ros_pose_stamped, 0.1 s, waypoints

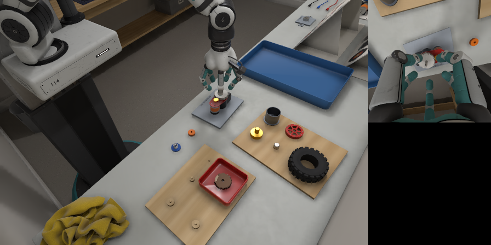R 505 337 123, 0 0 -100, -95 -30 0, 59, tips 0 -38 147, 35 -12 147, 22 30 147, -22 31 147, -36 -12 147. Camera 849 -211 680, -46 46 -76, 78 62 -9
pose: {position: {x: 0.5053, y: 0.3369, z: 0.1234}, orientation: {x: -0.805, y: 0.593, z: 0.000, w: 0.002}}
gripper: {position: 0.0593}
thumb: {thumb_x: 0.0000, thumb_y: -0.0376, thumb_z: 0.1468}
index: {index_x: 0.0354, index_y: -0.0121, index_z: 0.1469}
middle: {middle_x: 0.0223, middle_y: 0.0301, middle_z: 0.1467}
ring: {ring_x: -0.0221, ring_y: 0.0307, ring_z: 0.1471}
little: {little_x: -0.0355, little_y: -0.0117, little_z: 0.1467}

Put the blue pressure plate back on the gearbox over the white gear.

pose: {position: {x: 0.4979, y: 0.2416, z: 0.1373}, orientation: {x: -0.776, y: 0.631, z: -0.003, w: -0.001}}
gripper: {position: 0.0588}
thumb: {thumb_x: 0.0000, thumb_y: -0.0377, thumb_z: 0.1468}
index: {index_x: 0.0361, index_y: -0.0123, index_z: 0.1469}
middle: {middle_x: 0.0229, middle_y: 0.0309, middle_z: 0.1467}
ring: {ring_x: -0.0221, ring_y: 0.0309, ring_z: 0.1470}
little: {little_x: -0.0356, little_y: -0.0120, little_z: 0.1467}
